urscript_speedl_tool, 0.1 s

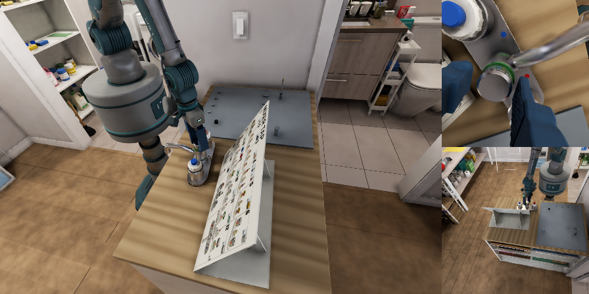R -133 515 567, 0 100 1, -58 -1 81, 48. Base. Camera 615, -6 70 71, 100 8 0

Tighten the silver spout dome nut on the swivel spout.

speedl(in_tool([0.017, -0.001, -0.004, 0.03, 0.04, -0.71]), a=5)
rq_move(120)
set_base([0.000, 0.000, 0.00])
